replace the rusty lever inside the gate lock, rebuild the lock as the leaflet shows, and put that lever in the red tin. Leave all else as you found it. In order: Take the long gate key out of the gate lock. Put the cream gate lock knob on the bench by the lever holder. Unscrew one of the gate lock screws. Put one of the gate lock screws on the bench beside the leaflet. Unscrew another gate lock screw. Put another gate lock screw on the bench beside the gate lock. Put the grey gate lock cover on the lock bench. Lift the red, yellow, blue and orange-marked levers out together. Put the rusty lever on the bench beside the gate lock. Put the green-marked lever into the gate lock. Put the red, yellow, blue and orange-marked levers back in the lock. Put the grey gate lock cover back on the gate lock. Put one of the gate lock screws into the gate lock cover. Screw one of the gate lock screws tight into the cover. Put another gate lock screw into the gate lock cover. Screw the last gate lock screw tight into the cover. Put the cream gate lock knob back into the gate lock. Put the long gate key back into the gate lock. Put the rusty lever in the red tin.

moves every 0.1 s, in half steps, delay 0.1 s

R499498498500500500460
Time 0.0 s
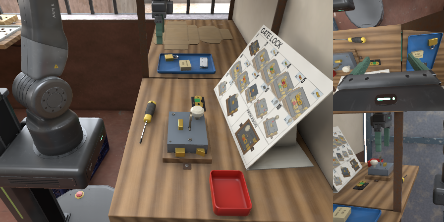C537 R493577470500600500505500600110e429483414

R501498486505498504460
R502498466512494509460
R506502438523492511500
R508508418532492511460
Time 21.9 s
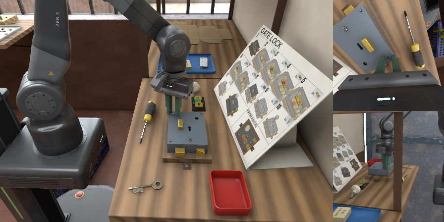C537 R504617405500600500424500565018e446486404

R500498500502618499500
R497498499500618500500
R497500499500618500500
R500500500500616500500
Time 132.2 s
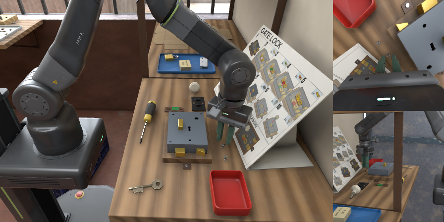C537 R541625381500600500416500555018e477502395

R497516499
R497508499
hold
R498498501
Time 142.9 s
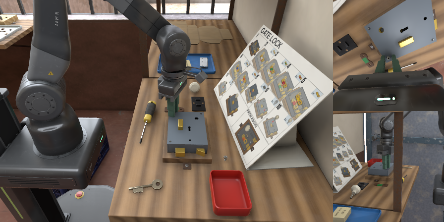C537 R504616405500600500464500407017e446486404

hold
hold
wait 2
R500498500500550500500
R500498500500600500500
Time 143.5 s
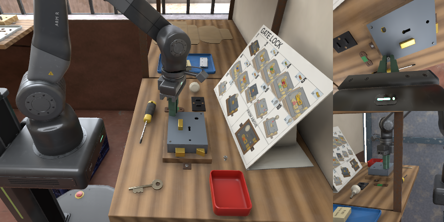C537 R504616405500600500460500408009e446486404

R500498500502614499500
R499498498499616498500
R499498498500618500500
R499498498500618500500
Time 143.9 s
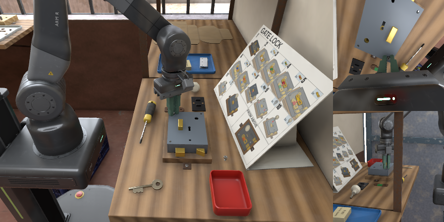C537 R504616405500600500404500472009e446486404

R499498498500616500500
R497498499500616500500
R497498499500618500500
R497498499500618500500
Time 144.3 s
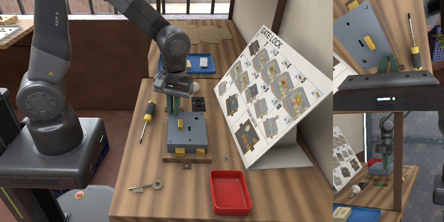C537 R504616405500600500418500557009e445486404

R497498499500618500500
R497498499500616500500
R497498499500616500500
R497498499500618500500
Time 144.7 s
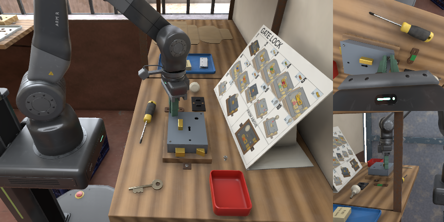C537 R504616405500600500493500600009e446486404

R497498499502618499500
R497498499502618499500
R497498499501618502500
R497498499501616502500
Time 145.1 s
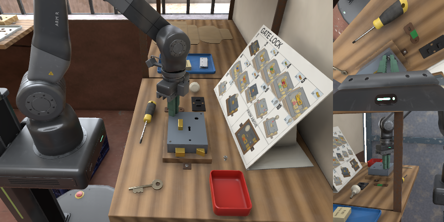C537 R504616405501600500574500567009e446486404

R498498501500616500500
R498498501500618500500
R498498501502618499500
R498498501502616499500
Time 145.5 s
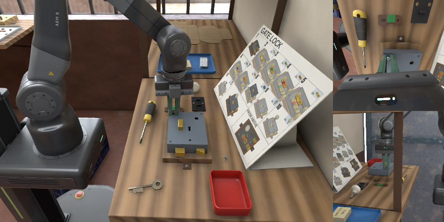C537 R504616405500600500599500484009e446486404

R498498501500616500500
R498498501500610500510
R498498501500572500509
R500498500500530500500
